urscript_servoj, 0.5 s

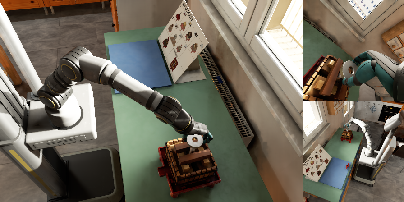R joints 34 31 -8 72 28 47 -41, 532 -308 263, 0 0 -100, 98 -21 0, 51, tips 13 7 105, 18 71 106, 4 71 105. Torso joints 535. Base. Camera 289 -677 987, 14 61 -78, 98 -22 1
servoj([0.5914, 0.5330, -0.1368, 1.2587, 0.4874, 0.8177, -0.7148])
rq_move(93)
set_thumb([0.013, 0.007, 0.105])
set_index([0.018, 0.071, 0.106])
set_middle([0.004, 0.071, 0.105])
set_torso([0.535])
set_base([0.000, 0.000, 0.0000])

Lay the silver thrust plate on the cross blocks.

servoj([0.5997, 0.5500, -0.1336, 1.2597, 0.4945, 0.8020, -0.7255])
rq_move(140)
set_thumb([0.014, 0.020, 0.104])
set_index([0.018, 0.062, 0.105])
set_middle([0.003, 0.066, 0.104])
